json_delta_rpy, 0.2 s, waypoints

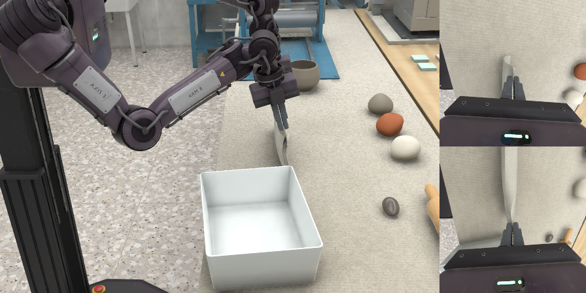R 571 0 156, 23 3 -97, 96 15 23, 2. L 570 254 118, 21 0 -98, 98 0 21, 3. Camera 516 -1153 721, -8 88 -48, 100 7 -5

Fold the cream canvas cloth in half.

{"right": {"position": {"x": -13.6, "y": -1.7, "z": -10.4}, "rotation": {"roll": 0.4, "pitch": -1.7, "yaw": 0.0}, "grip": 0.00}, "left": {"position": {"x": -13.2, "y": -0.6, "z": -6.9}, "rotation": {"roll": 0.1, "pitch": -2.3, "yaw": 0.0}, "grip": 0.05}}
